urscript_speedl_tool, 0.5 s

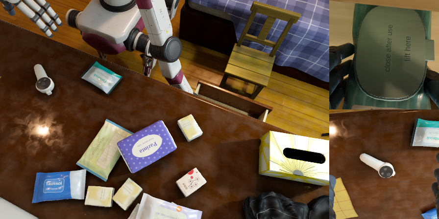R -382 496 498, 0 100 0, 91 0 -41, 126, tips 0 -75 145, 23 74 147, 0 74 147, -23 74 147. L 183 1223 432, 30 93 -19, 41 5 91, 77, tips 0 50 144, 23 -45 147, 0 -44 146, -23 -41 146. Camera 1401, -1 92 40, 100 1 0

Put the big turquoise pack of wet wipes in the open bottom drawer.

speedl(in_tool([0.000, 0.000, 0.000, 0.00, 0.00, 0.00]), a=5) # right
rq_move(0) # right
set_thumb([0.000, 0.000, 0.000]) # right
set_index([0.000, 0.000, 0.000]) # right
set_middle([0.000, 0.000, 0.000]) # right
set_ring([0.000, 0.000, 0.000]) # right
speedl(in_tool([0.006, -0.003, 0.002, 0.00, 0.00, 0.01]), a=5) # left
rq_move(129) # left
set_thumb([0.000, 0.000, 0.000]) # left
set_index([0.000, 0.000, 0.000]) # left
set_middle([0.000, 0.000, 0.000]) # left
set_ring([0.000, 0.000, 0.000]) # left
